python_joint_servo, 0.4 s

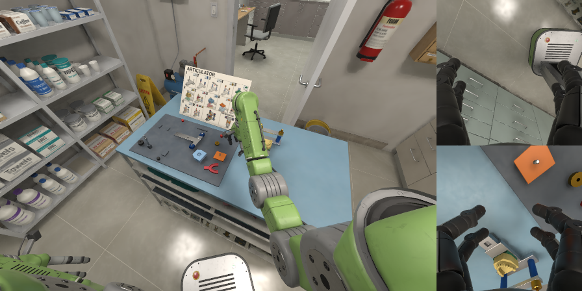R joints -1 12 53 53 105 165 86, 571 -194 100, 0 0 -100, 94 34 0, 62, tips 19 -39 146, 18 39 146, -18 40 146, -18 -39 146. L joints 65 -50 89 79 106 164 130, 202 462 86, 0 0 -100, 0 -100 0, 126, tips 18 74 147, 18 -74 147, -18 -74 147, -18 74 147. Torso joints 756. Base. Head -10 50. Camera 108 -13 698, 63 -11 -77, -17 -98 0
right.servo_j([-0.009, 0.213, 0.921, 0.933, 1.825, 2.878, 1.494])
right.gripper.move(0.062)
right.move_thumb(0.019, -0.039, 0.146)
right.move_index(0.018, 0.039, 0.146)
right.move_middle(-0.018, 0.040, 0.146)
right.move_ring(-0.018, -0.039, 0.146)
left.servo_j([1.142, -0.878, 1.559, 1.379, 1.843, 2.863, 2.272])
left.gripper.move(0.126)
left.move_thumb(0.018, 0.074, 0.147)
left.move_index(0.018, -0.074, 0.147)
left.move_middle(-0.018, -0.074, 0.147)
left.move_ring(-0.018, 0.074, 0.147)
torso.move(0.756)
base.move(0.000, 0.000, 0.000)
head.move(-0.174, 0.877)

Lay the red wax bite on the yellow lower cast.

right.servo_j([-0.206, 0.128, 0.997, 0.938, 1.825, 2.886, 2.046])
right.gripper.move(0.063)
right.move_thumb(0.019, -0.040, 0.146)
right.move_index(0.018, 0.040, 0.146)
right.move_ring(-0.018, -0.040, 0.146)
